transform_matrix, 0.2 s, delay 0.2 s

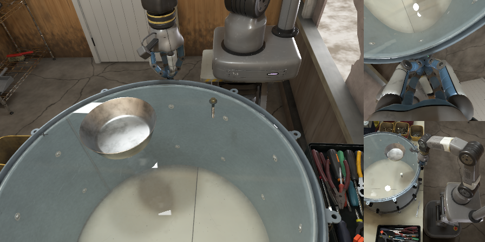R 301 -202 374, 0 0 -100, -90 -45 0, 3, tips 0 -8 123, 9 0 123, 0 8 123, -9 0 123. Camera 822 -83 751, -68 -13 -72, -11 99 -8
matrix: 0.445 -0.895 0.004 0.301 -0.895 -0.446 -0.004 -0.202 0.005 -0.002 -1.000 0.374; gripper: 0.003; thumb: 0.000 -0.008 0.123; index: 0.009 0.000 0.123; middle: 0.000 0.008 0.123; ring: -0.009 0.000 0.123

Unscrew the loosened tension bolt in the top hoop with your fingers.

matrix: 0.979 -0.205 0.002 0.301 -0.205 -0.979 0.001 -0.202 0.002 -0.002 -1.000 0.369; gripper: 0.006; index: 0.004 0.000 0.121; middle: 0.000 0.010 0.125; ring: -0.003 0.000 0.120
